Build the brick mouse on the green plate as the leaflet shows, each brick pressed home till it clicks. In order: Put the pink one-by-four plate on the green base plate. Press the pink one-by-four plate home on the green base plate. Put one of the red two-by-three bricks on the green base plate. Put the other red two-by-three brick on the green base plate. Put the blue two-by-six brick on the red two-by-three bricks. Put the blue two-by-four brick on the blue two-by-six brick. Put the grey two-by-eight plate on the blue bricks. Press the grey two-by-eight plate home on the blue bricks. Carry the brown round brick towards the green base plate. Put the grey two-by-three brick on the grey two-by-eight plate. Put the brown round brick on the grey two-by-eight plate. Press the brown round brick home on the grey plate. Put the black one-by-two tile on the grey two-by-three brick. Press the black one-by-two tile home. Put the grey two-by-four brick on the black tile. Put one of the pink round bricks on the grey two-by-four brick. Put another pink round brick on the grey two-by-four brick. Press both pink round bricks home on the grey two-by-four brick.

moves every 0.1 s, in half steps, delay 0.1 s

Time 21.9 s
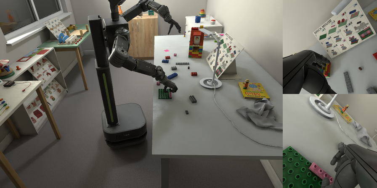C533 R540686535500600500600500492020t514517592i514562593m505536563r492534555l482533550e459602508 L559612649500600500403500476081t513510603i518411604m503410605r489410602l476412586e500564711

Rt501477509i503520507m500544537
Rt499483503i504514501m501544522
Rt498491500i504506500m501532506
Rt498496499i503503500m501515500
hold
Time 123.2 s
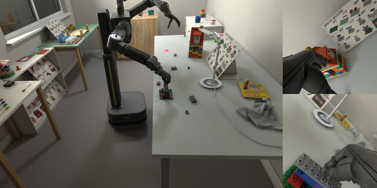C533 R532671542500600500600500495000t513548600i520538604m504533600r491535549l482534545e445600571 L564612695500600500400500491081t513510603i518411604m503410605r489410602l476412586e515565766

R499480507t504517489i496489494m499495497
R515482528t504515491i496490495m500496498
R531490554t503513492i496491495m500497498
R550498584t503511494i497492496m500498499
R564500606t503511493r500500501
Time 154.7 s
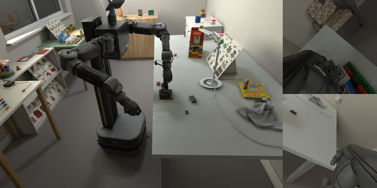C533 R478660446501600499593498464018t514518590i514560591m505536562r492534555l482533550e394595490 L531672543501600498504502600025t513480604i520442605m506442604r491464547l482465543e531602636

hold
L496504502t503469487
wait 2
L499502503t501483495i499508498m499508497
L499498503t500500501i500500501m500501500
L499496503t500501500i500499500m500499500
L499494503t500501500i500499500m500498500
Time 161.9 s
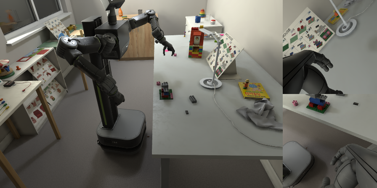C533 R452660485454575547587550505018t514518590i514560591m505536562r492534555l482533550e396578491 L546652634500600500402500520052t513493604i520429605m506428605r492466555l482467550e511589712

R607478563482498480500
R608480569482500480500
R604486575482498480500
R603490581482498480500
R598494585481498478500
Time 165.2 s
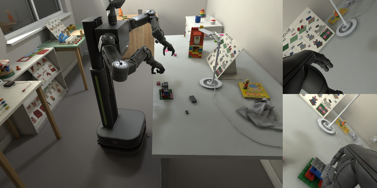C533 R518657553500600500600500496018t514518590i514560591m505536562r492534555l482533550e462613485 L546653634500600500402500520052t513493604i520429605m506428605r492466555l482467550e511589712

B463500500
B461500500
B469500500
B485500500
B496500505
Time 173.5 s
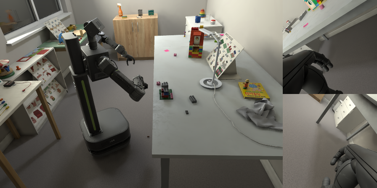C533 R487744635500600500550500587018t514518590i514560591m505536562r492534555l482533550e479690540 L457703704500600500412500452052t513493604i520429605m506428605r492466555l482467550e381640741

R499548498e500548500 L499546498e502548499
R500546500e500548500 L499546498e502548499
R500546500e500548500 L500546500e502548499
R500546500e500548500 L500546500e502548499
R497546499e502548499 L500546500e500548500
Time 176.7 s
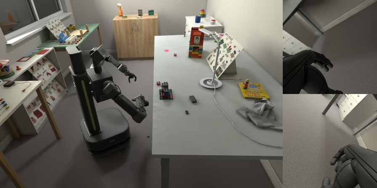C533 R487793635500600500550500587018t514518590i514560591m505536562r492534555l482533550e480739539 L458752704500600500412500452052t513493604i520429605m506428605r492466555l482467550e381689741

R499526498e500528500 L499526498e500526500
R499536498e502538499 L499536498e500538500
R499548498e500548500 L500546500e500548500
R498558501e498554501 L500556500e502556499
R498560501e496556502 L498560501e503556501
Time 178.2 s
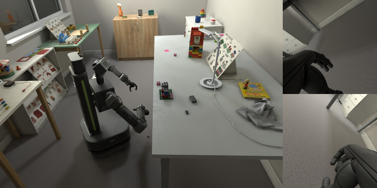C533 R487823635500600500550500587018t514518590i514560591m505536562r492534555l482533550e479768540 L458782704500600500412500452052t513493604i520429605m506428605r492466555l482467550e381718741

R500546500e500548500 L499546498e500548500
R498546501e500548500 L500544500e500548500
R498546501e500548500 L500546500e500546500
R499546498e500548500 L498546501e500546500
R499548498e500548500 L500548500e500548500
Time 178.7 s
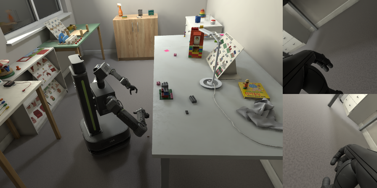C533 R487834635500600500550500587018t514518590i514560591m505536562r492534555l482533550e479781540 L458794704500600500412500452052t513493604i520429605m506428605r492466555l482467550e381731741

R500546500e502548499 L499546498e500548500
R500548500e500550500 L499548498e500550500
R500548500e500550500 L500548500e500550500
R500548500e500548500 L500546500e500550500
R500540500e502544499 L500540500e498546501
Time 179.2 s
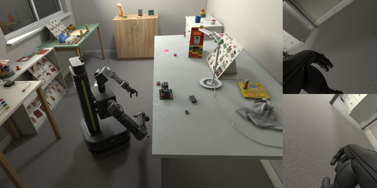C533 R487844635500600500550500587018t514518590i514560591m505536562r492534555l482533550e479789540 L457804704500600500412500452052t513493604i520429605m506428605r492466555l482467550e381739741

R500530500e504540498 L498530501e497538499
R500518500 L498518501e497524499
hold
L499502498
hold
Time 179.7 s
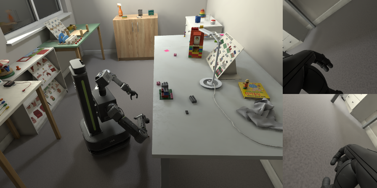C533 R487850635500600500550500587018t514518590i514560591m505536562r492534555l482533550e480797540 L457810704500600500412500452052t513493604i520429605m506428605r492466555l482467550e380747741

hold
hold
R506508490502494508500t500499500i499501500
R512518480504486516500
R521528471507480526500i500501500
R525534466510476531500
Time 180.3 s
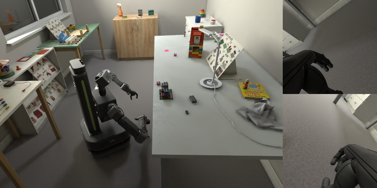C533 R488852633494600501545502589019t514517590i514561591m505536562r492534555l482533550e480795538 L457810704500600500412500452052t513493604i520429605m506428605r492466555l482467550e381747741

R528538460511474537500
R533542455512472539500
R537544455513472541500
R538546457515472540500
R534542461514472538500
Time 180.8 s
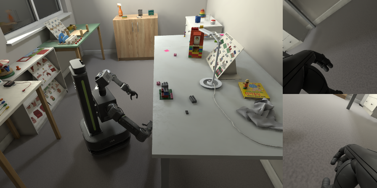C533 R494863622462593503522505597019t514517590i514561591m505536562r492534555l482533550e483789536 L457810704500600500412500452052t513493604i520429605m506428605r492466555l482467550e381747741

R528536467515474535500
R522530470513476532500
R518526474510480527500
R512516484506488515500
hold
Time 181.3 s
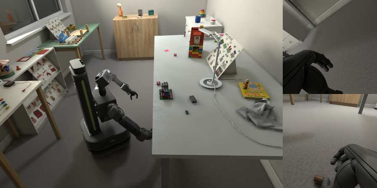C533 R499869616442582503506500600019t514517590i514561591m505536562r492534555l482533550e482796544 L457810704500600500412500452052t513493604i520429605m506428605r492466555l482467550e381747741

hold
R500500500500500500500
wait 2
R491510500
R481522499
R475532500
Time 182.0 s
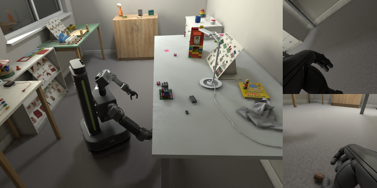C533 R499870616441581503504500600019t514517590i514561591m505536562r492534555l482533550e482798546 L457810704500600500412500452052t513493604i520429605m506428605r492466555l482467550e381747741

R475532500
R479530502499500498500
R483528502
R491522500
R496516500
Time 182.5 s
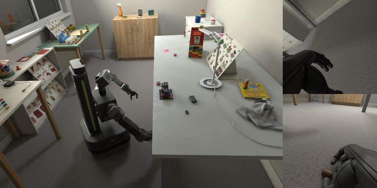C533 R494878616441581503505500600019t514517590i514561591m505536562r492534555l482533550e480802547 L457810704500600500412500452052t513493604i520429605m506428605r492466555l482467550e381747741

R500510500
R500506500
hold
hold
Rt500502500i500498500
Rt500505500i500495500
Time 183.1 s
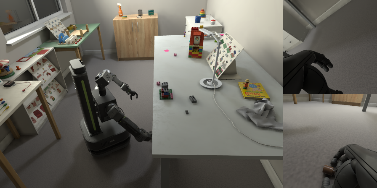C533 R493879616442581503505500600019t514517590i514561591m505536562r492534555l482533550e479802548 L457810704500600500412500452052t513493604i520429605m506428605r492466555l482467550e381747741

hold
Rt501503500i501495500
Rt501502500i501495500
R500498500t500502500i500495500
Rt500502500i500495500
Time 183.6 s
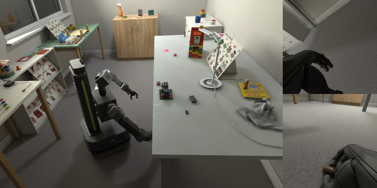C533 R493879616442581503505500600010t515523590i515553591m505536562r492534555l482533550e479802548 L457810704500600500412500452052t513493604i520429605m506428605r492466555l482467550e381747741

Rt500503500i500495500
Rt500503500i500495500
R498496501t500499500i500499500
R498490501t500502499i500498498r500500499l500500499
R498484501t501505498i501496497m500500497r500500498l500500498
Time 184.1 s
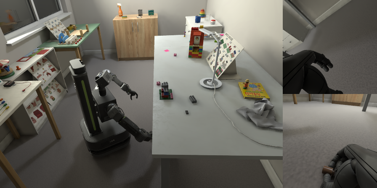C533 R493879616442581503505500600007t514524590i515550592m505536562r492534555l482533550e479802548 L457810704500600500412500452052t513493604i520429605m506428605r492466555l482467550e381747741

R500478500r500500497
R500472500t500503499i500497499m500500497l500500498
R502466499m500500497r500500498l500500498
R500458500r500500498e510474481
R500454500t500502499m500500498l500501498
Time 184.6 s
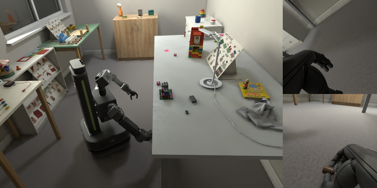C533 R493874616442581503505500600005t515525590i515550591m505537558r492534552l482533547e480800545 L457810704500600500412500452052t513493604i520429605m506428605r492466555l482467550e381747741

R500464500r500501498
Rt500503498i501496498m500501499
Rt500502499m500501499l500500499
Ri500497499r500501499
Ri500497499
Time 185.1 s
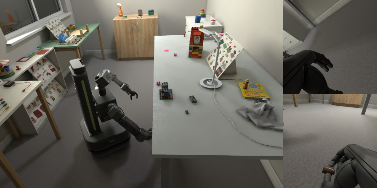C533 R493868616442581503505500600005t515526590i515550591m505537556r492535550l482534545e481796542 L457810704500600500412500452052t513493604i520429605m506428605r492466555l482467550e381746741

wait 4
R501498502
hold
hold
R500500500
hold
R497496504498502496500
R496488509497508490500
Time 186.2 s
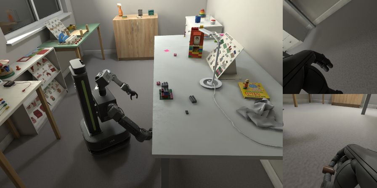C533 R494868616442581503505500600006t515526590i515550592m506538556r492535549l482534545e481796542 L457810704500600500412500452052t513493604i520429605m506428605r492466555l482467550e381746741

R493480517496512484500
R492474523493518479500
R487470527492520473500
R485466531492524468500i501496498r500500501
R484462534492524468500t500503499i501495498
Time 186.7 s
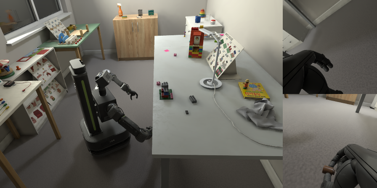C533 R492865620453588504515504599006t515526590i515550592m506538556r492535549l482534545e482791537 L457810704500600500412500452052t513493604i520429605m506428605r492466555l482467550e381746741

R481458537491526466500m500500499r500500499
R480458538491526466500t501504498i501494497m500500498l500501499
R481460537493526465500t501505498r500501498
R486462537494526467500t501506498i501494497m500500498l500501499
R487466534494524467500r500501499
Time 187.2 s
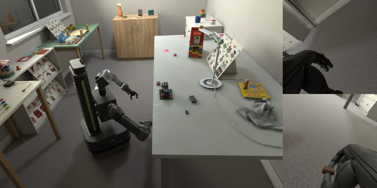C533 R489857628477597503534505594005t515525590i515549591m506538554r492536548l482535544e484786535 L457810704500600500412500452052t513493604i520429605m506428605r492466555l482467550e381746741

R489468531494522472500t500507498i501493497l500500499
R492474527494520476500t500507497r500500499
R494480519495514482500
Rt501506497i501494497
Rt501504499i501496498
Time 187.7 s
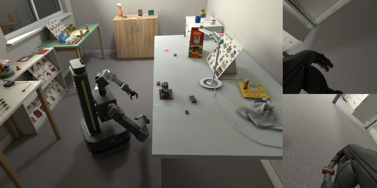C533 R487850634498600500549501587005t514526590i515549592m506538553r492536547l481535543e482793539 L457810704500600500412500452052t513493604i520429605m506428605r492466555l482467550e381746741

R500498500501500497500t501503499m500500501r500500501l501500501
Rt500503499m500500502r500499502l501499502
R500500500m500500503
hold
hold
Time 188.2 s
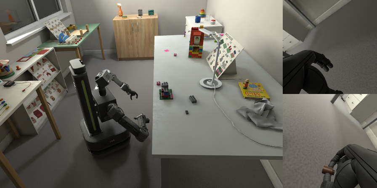C533 R487850635500600500550500587005t515525591i516549592m506537555r492535549l482534544e482793540 L457810704500600500412500452052t513493604i520429605m506428605r492466555l482467550e381746741

R500498500 L500498500
R500492500 L500492500
R500486500e504484503 L500486500e500488500
R500478500e504474503 L500478500e500478500
R500470500e501466502 L500470500e502470499
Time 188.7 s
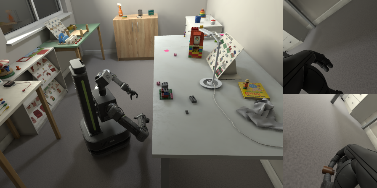C533 R487849635500600500550500587005t515525591i516549592m506538556r492535549l482534545e482792540 L458808704500600500412500452052t513493604i520429605m506428605r492466555l482467550e381746741

R500462500e501462502 L500462500e502462499
R500454500e501456502 L499454498e500456500
R500448500e501452502 L499448498e500452500
R500442500e500448500 L500442500e498448501
R500438500e502446499 L500438500e497444499
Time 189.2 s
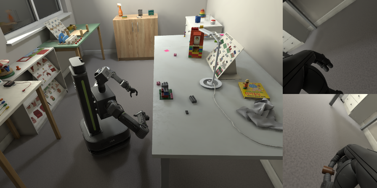C533 R487839635500600500550500587005t515525591i516549592m506538556r492535549l482534545e483784540 L458799704500600500412500452052t513493604i520429605m506428605r492466555l482467550e381737741

R499442498e502448499 L498442501e498448501
R500448500e501452502 L497448499e500452500
R500452500e501452502 L500452500e500452500
R500452500e501452502 L500450500e502452499
R499452498e501454502 L500452500e502452499
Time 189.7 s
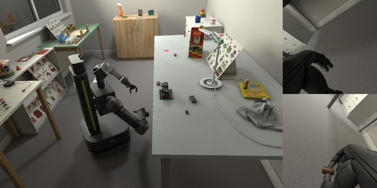C533 R487827635500600500550500587005t515525591i516549592m506538556r492535549l482534545e483772540 L458787704500600500412500452052t513493604i520429605m506428605r492466555l482467550e380726741

R499454498e498456501 L499454498e500456500
R500454500e499456503 L499456498e502456499
R498454501e499456503 L499454498e500456500
R498454501e499454503 L500454500e500454500
R500450500e501452502 L500450500e500452500
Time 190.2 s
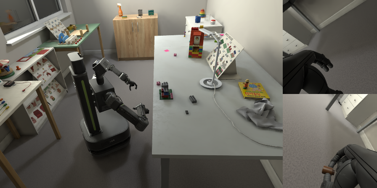C533 R487817635500600500550500587005t515525591i516549592m506538556r492535549l482534545e483762540 L458777704500600500412500452052t513493604i520429605m506428605r492466555l482467550e380716741

R500454500e501454502 L500452500e500452500
R500454500e500454500 L500452500e500454500
R499454498e498454501 L497452499e500454500
R499450498e498452501 L497452499e500452500
R499450498e500452500 L499452498e502452499
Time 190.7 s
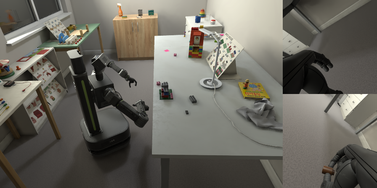C533 R487807635500600500550500587005t515525591i516549592m506538556r492535549l482534545e483751540 L457766704500600500412500452052t513493604i520429605m506428605r492466555l482467550e380705741

R500450500e501452502 L500452500e502452499
R500450500e501452502 L500450500e500452500
R500450500e501452502 L500450500e500452500
R500452500e501454502 L499450498e500454500
R500456500e499456503 L499454498e500456500
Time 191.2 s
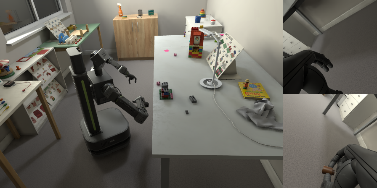C533 R487796635500600500550500587005t515525591i516549592m506538556r492535549l482534545e483741540 L458756704500600500412500452052t513493604i520429605m506428605r492466555l482467550e380694741

R499454498e499454503 L499454498e500454500
R497454499e499454503 L500454500e500454500
R497452499e501454502 L500452500e500452500
R500452500e501456502 L498452501e500454500
R500456500e499456503 L497456499e500456500
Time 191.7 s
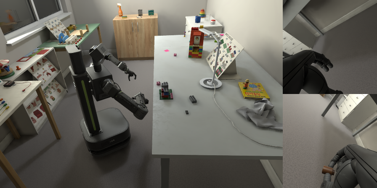C533 R487786635500600500550500587005t515525591i516549592m506538556r492535549l482534545e483731540 L458745704500600500412500452052t513493604i520429605m506428605r492466555l482467550e380684741

R500454500e499454503 L497454499e500454500
R499450498e499452503 L499450498e502452499
R499450498t501504499i500497499r500500501l500500501e501452502 L500450500e502452499
R499452498e501454502 L500452500e502454499
R500456500e499456503 L500456500e502456499
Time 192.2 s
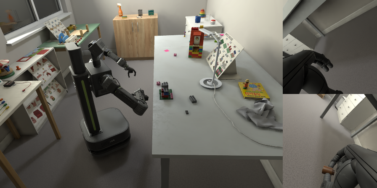C533 R487775635500600500550500587006t515525591i515549592m506538556r492535550l482534545e483720540 L458735704500600500412500452052t513493604i520429605m506428605r492466555l482467550e380674741

R500452500e499454503 L499452498e500454500
R500452500e499452503 L499452498e502452499
R497450499e501452502 L499450498e500450500
R497452499e501454502 L499452498e500454500
R500454500e501456502 L497454499e500456500
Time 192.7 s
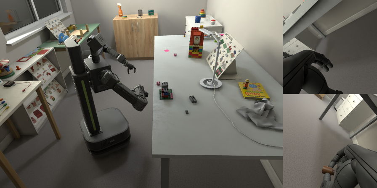C533 R487765635500600500550500587006t515525591i515549592m506538556r492535550l482534545e483710540 L458725704500600500412500452052t513493604i520429605m506428605r492466555l482467550e380663741

R500454500e499456503 L498454501e500456500
R500452500e499454503 L500452500e500454500
R499454498e499452503 L500452500e503452501
R499458498e499452503 L499458498e504452500
R499464498e497458504 L499464498e504458500
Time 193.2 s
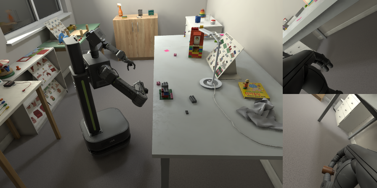C533 R487755635500600500550500587006t515525591i515549592m506538556r492535550l482534545e483700540 L458715704500600500412500452052t513493604i520429605m506428605r492466555l482467550e380653741

R500472500e499468503 L499474498e503468501
R500480500e499480503 L497480499e502480499
hold
hold
hold
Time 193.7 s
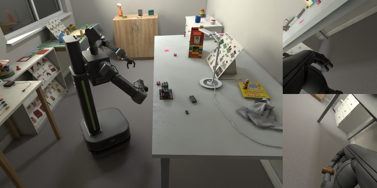C533 R488750635500600500550500587006t515525591i515549592m506538556r492535550l482534545e483693540 L457710704500600500412500452052t513493604i520429605m506428605r492466555l482467550e381647741

hold
R499494498 L500494500
R497486499e501488502 L500486500e502486499
R497474499e501476502 L500474500e502474499
R497462499e501464502 L499462498e502462499
R500452500e501456502 L499452498e500458500
R500442500e503450501 L499442498e498452501
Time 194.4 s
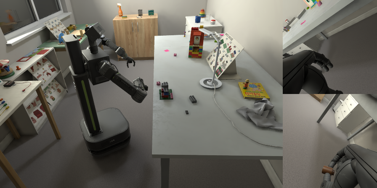C533 R487746635500600500550500587006t515525591i515549592m506538556r492535550l482534545e483689540 L458706704500600500412500452052t513493604i520429605m506428605r492466555l482467550e380643741

R500444500e501450502 L497444499e500450500
R499446498e501450502 L497446499e500448500
R499448498e501452502 L499448498e500450500
R499452498e501454502 L499452498e500454500
R499454498e501456502 L500454500e502456499
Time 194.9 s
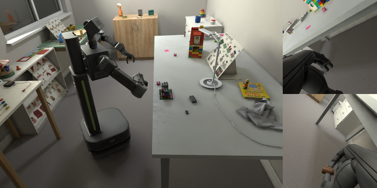C533 R487734635500600500550500587006t515525591i515549592m506538556r492535550l482534545e483678540 L458694704500600500412500452052t513493604i520429605m506428605r492466555l482467550e380632741

R497456499e499456503 L498456501e500458500
R498454501e499454503 L497454499e502454499
R498450501e499452503 L499450498e502452499
R500450500e501452502 L499450498e503450501
R499452498e501452502 L499452498e502452499
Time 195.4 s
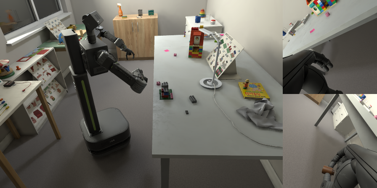C533 R487724635500600500550500587006t515525591i515549592m506538556r492535550l482534545e483668540 L458684704500600500412500452052t513493604i520429605m506428605r492466555l482467550e380622741

R499454498e501454502 L499454498e500454500
R499454498e501454502 L497454499e500456500
R499452498e501454502 L497452499e500454500
R499452498e499454503 L498452501e500454500
R499452498e499454503 L500450500e502452499
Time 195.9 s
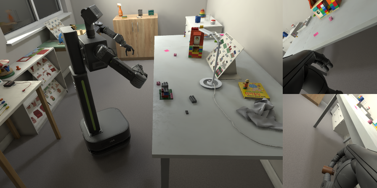C533 R487714635500600500550500587006t515525591i515549592m506538556r492535550l482534545e483658540 L457674704500600500412500452052t513493604i520429605m506428605r492466555l482467550e380612741

R498452501e499454503 L499452498e503454501
R498450501e499452503 L499450498e503452501
R499448498e501448502 L499448498e502448499
R499450498e501450502 L499450498e502450499
R499450498e501452502 L499450498e502452499
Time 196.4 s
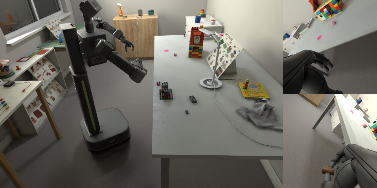C533 R487703635500600500550500587006t515525591i515549592m506538556r492535550l482534545e483647540 L458663704500600500412500452052t513493604i520429605m506428605r492466555l482467550e380601741

R497454499e499454503 L497454499e500454500
R497460499e499456503 L497460499e503454501
R499470498e497462504 L497470499e504462500
R500480500 L499480498
R500490500
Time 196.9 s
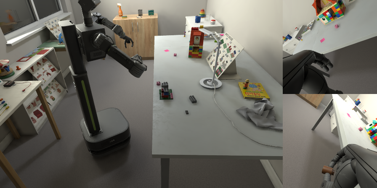C533 R487694635500600500550500587006t515525591i515549592m506538556r492535550l482534545e483637540 L457654704500600500412500452052t513493604i520429605m506428605r492466555l482467550e380591741

hold
hold
L497498499
hold
hold
R499490498 L491498509
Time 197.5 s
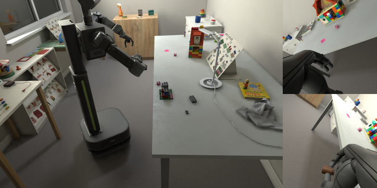C533 R488693635500600500550500587006t515525591i515549592m506538556r492535550l482534545e483636540 L458653704500600500412500452052t513493604i520429605m506428605r492466555l482467550e380590741

R499476498 L479498525500498500500
R497452499 L466498541500494500500
R497430499t500503499i501496498 L454498554500492500500
R499428512498498496500 L447498565500492500500
R504442528494496489500t500504498 L441498573502492499500
